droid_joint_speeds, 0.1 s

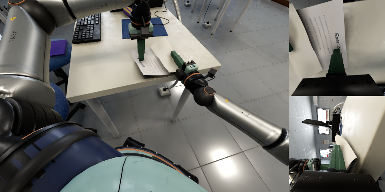R joints 62 19 -83 98 -25 -30 -2, 537 136 770, 67 74 1, 0 1 -100, 0. L joints 104 49 -95 94 -81 96 -91, 468 257 753, 1 1 -100, -70 72 0, 0. Torso joints 76. Camera 101 35 1084, 49 27 -83, 49 -87 0

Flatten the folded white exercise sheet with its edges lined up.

[-0.09, -0.01, 0.02, -0.03, -0.10, 0.03, 0.02, 1.00, 0.00, 0.00, 0.00, 0.00, 0.00, 0.00, 0.00, 1.00, 0.000]
